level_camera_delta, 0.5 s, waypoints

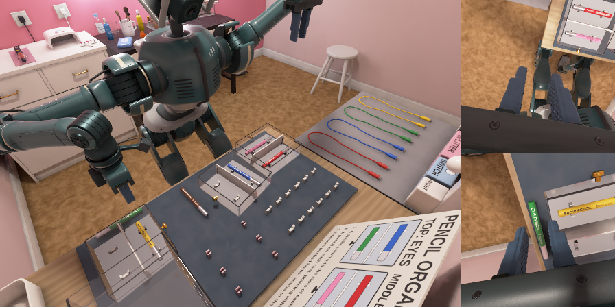R -281 490 360, 1 100 -1, 64 -1 -76, 26. L 192 244 742, 0 100 0, -76 0 -65, 28. Base. Camera 599, -2 70 71, 100 3 0

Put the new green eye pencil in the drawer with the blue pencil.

R452552481489499490493 L500500500 B500500500
